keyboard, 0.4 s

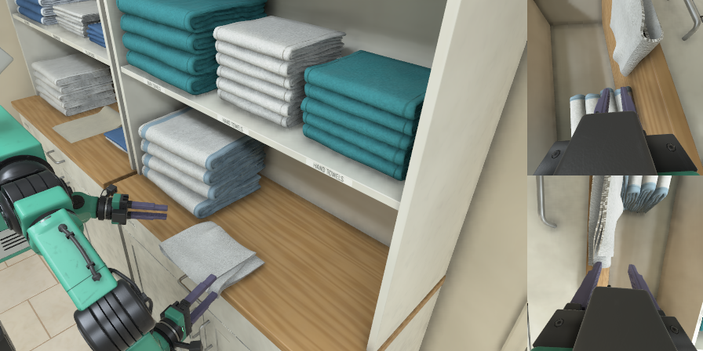R -125 778 686, 53 2 85, 2 -100 2, 50. L -288 737 931, 97 21 15, -21 98 -3, 20. Camera 810, 0 55 84, 100 0 0

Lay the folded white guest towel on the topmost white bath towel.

R> d1 f6 w1 i1 l1
